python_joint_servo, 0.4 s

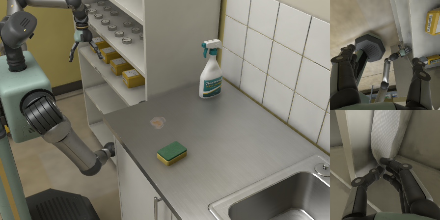R joints 24 2 -81 54 51 -38 29, 602 -11 452, 88 -9 -47, 48 27 84, 4, tips 0 -13 145, 23 -3 145, 0 9 148, -23 0 145. L joints 153 55 -135 115 -83 40 -66, 428 323 941, -5 -13 -99, 90 -43 1, 126, tips 0 76 145, 23 -74 147, 0 -74 147, -23 -74 147. Torso joints 533. Camera -122 -1430 1875, 41 71 -58, 86 -50 0
right.servo_j([0.412, 0.039, -1.412, 0.947, 0.897, -0.663, 0.511])
right.gripper.move(0.004)
right.move_thumb(0.000, -0.013, 0.145)
right.move_index(0.023, -0.003, 0.145)
right.move_middle(0.000, 0.009, 0.148)
right.move_ring(-0.023, 0.000, 0.145)
left.servo_j([2.675, 0.965, -2.356, 2.010, -1.457, 0.700, -1.154])
left.gripper.move(0.126)
left.move_thumb(0.000, 0.076, 0.145)
left.move_index(0.023, -0.074, 0.147)
left.move_middle(0.000, -0.074, 0.147)
left.move_ring(-0.023, -0.074, 0.147)
torso.move(0.533)

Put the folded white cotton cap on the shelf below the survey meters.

right.servo_j([0.388, 0.068, -1.404, 0.980, 0.888, -0.640, 0.536])
right.gripper.move(0.000)
right.move_thumb(0.000, 0.000, 0.140)
right.move_index(0.023, -0.005, 0.144)
right.move_middle(0.000, -0.002, 0.144)
right.move_ring(-0.023, -0.002, 0.144)
